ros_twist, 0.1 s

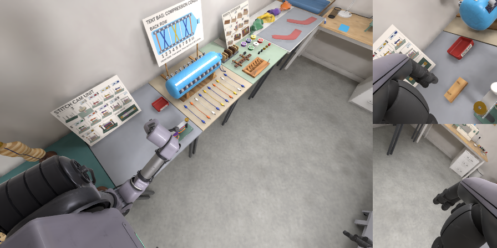R 455 -425 329, 0 0 -100, 100 0 0, 96, tips 15 -12 123, 26 105 124, 5 106 125, -16 106 122, -40 102 103. L 319 369 236, -2 1 -100, -27 -96 -1, 95, tips 15 9 124, 25 -99 126, 5 -103 126, -11 -40 66, -27 -38 59. Base. Head 45 62. Camera 205 45 916, 33 33 -88, 71 -71 0

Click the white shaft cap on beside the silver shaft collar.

right_twist: {linear: {x: 0.000, y: 0.000, z: 0.000}, angular: {x: 0.00, y: 0.00, z: 0.00}}
right_gripper: {position: 0.096}
right_thumb: {thumb_x: 0.000, thumb_y: 0.000, thumb_z: 0.000}
right_index: {index_x: 0.000, index_y: 0.000, index_z: 0.000}
right_middle: {middle_x: 0.000, middle_y: 0.000, middle_z: 0.000}
right_ring: {ring_x: 0.000, ring_y: 0.000, ring_z: 0.000}
right_little: {little_x: 0.000, little_y: 0.000, little_z: 0.000}
left_twist: {linear: {x: -0.034, y: 0.002, z: 0.016}, angular: {x: -0.03, y: 0.02, z: 0.60}}
left_gripper: {position: 0.096}
left_thumb: {thumb_x: -0.001, thumb_y: 0.009, thumb_z: -0.003}
left_index: {index_x: 0.000, index_y: 0.000, index_z: 0.000}
left_middle: {middle_x: 0.000, middle_y: 0.000, middle_z: 0.000}
left_ring: {ring_x: 0.000, ring_y: 0.000, ring_z: 0.000}
left_little: {little_x: 0.000, little_y: 0.000, little_z: 0.000}
cmd_vel: {linear: {x: 0.000, y: 0.000}, angular: {z: 0.00}}
head: {pan: 0.00, tilt: 0.00}
